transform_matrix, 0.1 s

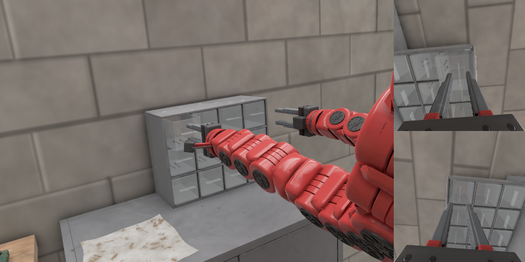R 764 -195 254, 100 0 0, 0 0 -100, 27. L 806 93 251, 100 0 0, 0 0 100, 29. Camera 29 454 443, 88 -43 -21, -46 -88 -10
right matrix: -0.001 -0.003 1.000 0.764 -1.000 0.001 -0.001 -0.195 -0.001 -1.000 -0.003 0.254; gripper: 0.027
left matrix: -0.002 -0.002 1.000 0.806 1.000 0.001 0.002 0.093 -0.001 1.000 0.002 0.251; gripper: 0.029

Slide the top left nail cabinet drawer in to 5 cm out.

right matrix: -0.001 -0.003 1.000 0.764 -1.000 0.003 -0.001 -0.195 -0.003 -1.000 -0.003 0.254
left matrix: 0.000 0.004 1.000 0.817 1.000 0.001 0.000 0.094 -0.001 1.000 -0.004 0.251
